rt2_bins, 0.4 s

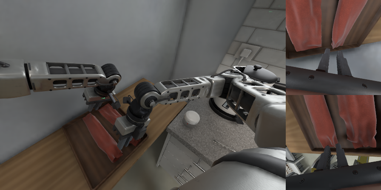R 275 -20 60, -14 47 -87, 28 -83 -49, 15. L 481 67 64, 17 52 -84, -33 83 45, 18. Base. Head -22 45. Camera 115 -31 449, 66 -27 -71, -37 -93 0

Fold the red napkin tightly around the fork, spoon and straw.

0 127 126 136 119 124 129 220 126 126 136 119 125 128 220 128 128 128 128 128
